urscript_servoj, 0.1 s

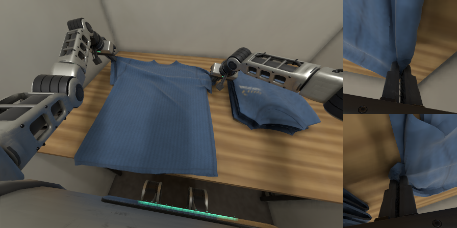R joints 80 27 -92 67 64 -50 52, 668 -144 23, 57 13 -81, 0 99 16, 2. L joints 65 23 -3 40 22 -72 -16, 698 416 80, 57 0 -82, 0 100 0, 4. Torso joints 313. Base. Head 8 52. Camera 115 11 399, 61 9 -79, 14 -99 0
servoj([1.4032, 0.4710, -1.6064, 1.1663, 1.1116, -0.8751, 0.9155]) # right
rq_move(249) # right
servoj([1.1407, 0.3948, -0.0600, 0.6931, 0.3914, -1.2630, -0.2759]) # left
rq_move(245) # left
set_torso([0.313])
set_base([0.000, 0.000, 0.0000])
set_head([0.1402, 0.9089])

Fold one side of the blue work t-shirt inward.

servoj([1.4300, 0.4869, -1.5890, 1.1822, 1.1314, -0.9048, 0.8966]) # right
rq_move(247) # right
servoj([1.1465, 0.3825, -0.0669, 0.7043, 0.3818, -1.2734, -0.2578]) # left
rq_move(242) # left
set_base([0.000, 0.000, -0.0001])
set_head([0.1400, 0.9075])
